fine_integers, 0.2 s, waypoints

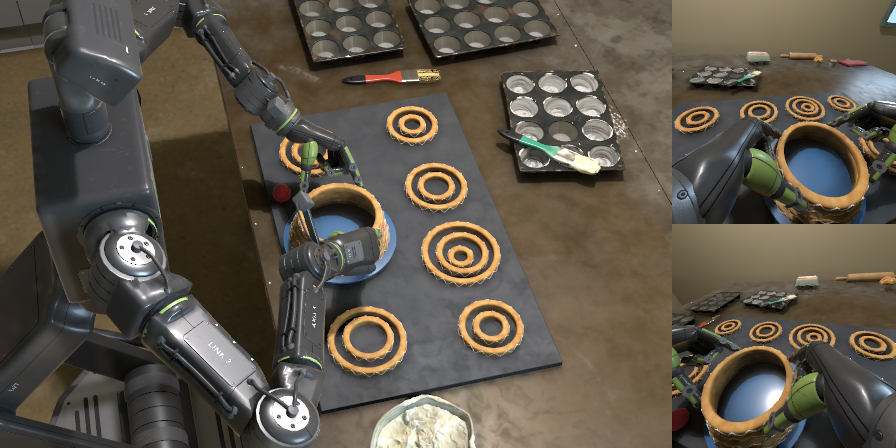R 412 -58 890, 1 67 -75, 100 0 1, 66, tips 12 -9 124, 13 102 125, 6 44 67, -10 42 59, -22 41 54. L 412 66 889, 1 -66 -75, -100 -1 -1, 65, tips 16 9 124, 15 -99 126, 6 -43 74, -10 -40 66, -21 -39 60. Base. Camera 131 -1134 2288, 15 62 -77, 97 -23 0
41216,-5824,88965,-17992,-18007,-6956,6638,1156,-870,12380,1302,10184,12469,630,4352,6678,-973,4178,5916,-2161,4068,5394,41220,6592,88904,18061,-17996,6922,6504,1554,859,12417,1510,-9946,12559,640,-4345,7386,-979,-4018,6585,-2123,-3894,5964,0,0,0

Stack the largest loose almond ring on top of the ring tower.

41116,-6127,89005,-17895,-18092,-6909,6438,1210,-886,12424,1354,10120,12524,628,4353,6669,-983,4104,5966,-2132,4045,5415,41124,6884,89053,17985,-18038,6938,5064,1959,627,12512,1709,-9514,12642,641,-4376,7340,-987,-4084,6499,-2140,-3945,5920,-23,-7,3
